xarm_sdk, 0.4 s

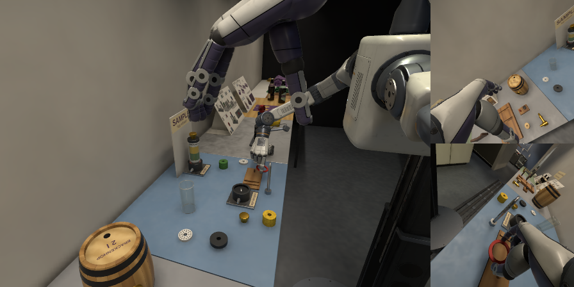R 398 -191 64, 0 0 -100, -1 100 0, 34, tips 15 14 124, 15 82 126, 6 45 63, -10 42 56, -22 42 51. L 332 470 532, 0 0 -100, -100 0 0, 96, tips 15 12 123, 21 -106 124, 4 -106 125, -13 -107 122, -28 -104 102. Base. Camera 283 722 608, 32 -85 -42, -94 -34 -4
right.set_servo_cartesian([398.0, -190.9, 64.3, -179.8, -0.2, -179.6])
right.set_gripper_position(300)
right.move_thumb(15.3, 14.3, 124.3)
right.move_index(15.3, 81.6, 125.5)
right.move_middle(6.3, 44.7, 62.7)
right.move_ring(-10.4, 42.2, 56.0)
right.move_little(-21.8, 41.7, 51.2)
left.set_servo_cartesian([332.2, 469.7, 532.1, 180.0, 0.0, -90.0])
left.set_gripper_position(850)
left.move_thumb(15.0, 12.0, 123.1)
left.move_index(21.1, -105.7, 124.2)
left.move_middle(4.0, -106.2, 125.3)
left.move_ring(-12.6, -106.9, 121.5)
left.move_little(-28.2, -104.4, 102.2)
base.move(0.0, 0.0, 0.0)

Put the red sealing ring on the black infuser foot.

right.set_servo_cartesian([402.2, -187.4, 68.9, -179.9, -0.2, -179.6])
right.set_gripper_position(167)
right.move_thumb(16.1, 22.9, 123.4)
right.move_index(15.2, 73.1, 124.7)
right.move_middle(6.3, 44.7, 62.6)
right.move_ring(-10.1, 42.1, 56.1)
right.move_little(-21.2, 40.9, 51.4)
left.set_servo_cartesian([332.1, 469.6, 532.1, 180.0, 0.0, -90.0])
